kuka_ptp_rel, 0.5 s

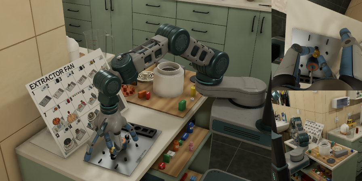R joints -22 -47 49 65 2 68 94, 396 519 55, 0 -3 -100, 89 -46 2, 20, tips 0 -22 156, 97 0 156, 0 16 157, -97 0 156. Torso joints 521. Base. Camera -175 1286 797, 46 -75 -47, -86 -51 -1

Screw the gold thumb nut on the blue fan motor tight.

PTP_REL {A1 -2.49, A2 3.83, A3 -1.11, A4 1.97, A5 -2.05, A6 -0.54, A7 31.53}
GRIP(4.7)
